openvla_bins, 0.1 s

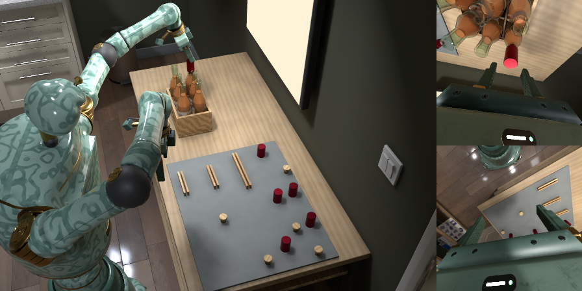R -163 49 1365, 1 72 69, -2 -69 72, 110. L -116 -369 1909, 34 60 72, -29 -66 69, 52. Base. Camera 2161, -1 -72 -69

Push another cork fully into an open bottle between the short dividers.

128 128 128 128 128 128 255 128 126 126 128 128 128 121 128 128 128
